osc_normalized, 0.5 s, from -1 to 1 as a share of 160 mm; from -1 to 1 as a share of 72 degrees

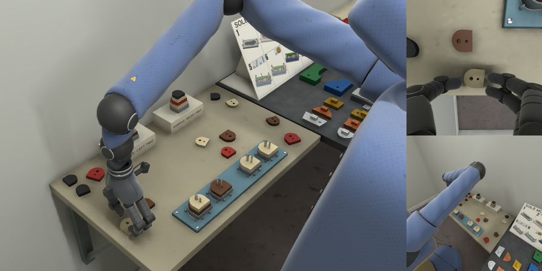R 583 243 26, -1 0 -100, -100 0 1, 47, tips 0 -36 159, 15 34 160, -15 34 160. Base. Camera -119 675 967, 55 -55 -63, -71 -71 1

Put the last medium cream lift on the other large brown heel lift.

[-0.004, 0.003, -0.076, 0.000, 0.000, 0.000, 0.39, 0.000, 0.000, 0.000, 0.000, 0.000, 0.000, 0.000, 0.000, 0.000, 0.000, 0.000, 0.000]
